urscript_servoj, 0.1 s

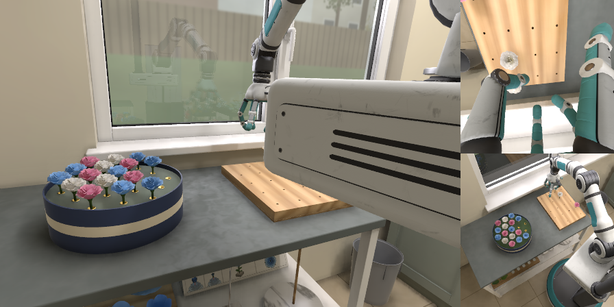R joints 25 56 66 3 59 -42, 677 -269 181, 0 5 -100, 96 27 1, 55, tips 0 -36 147, 110 -36 132, 21 29 147, -21 29 147, -111 -36 131. Torso joints 767. Base. Camera 8 370 347, 76 -59 -28, -61 -79 3
servoj([0.4287, 0.9800, 1.1570, 0.0505, 1.0275, -0.7273])
rq_move(166)
set_thumb([0.000, -0.036, 0.147])
set_index([0.110, -0.036, 0.132])
set_middle([0.021, 0.029, 0.147])
set_ring([-0.021, 0.029, 0.147])
set_little([-0.111, -0.036, 0.131])
set_torso([0.767])
set_base([0.000, 0.000, 0.0000])

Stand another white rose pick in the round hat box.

servoj([0.4827, 1.0610, 1.0105, 0.0450, 1.0985, -0.8368])
set_thumb([0.000, -0.036, 0.146])
set_index([0.114, -0.037, 0.128])
set_little([-0.113, -0.037, 0.129])
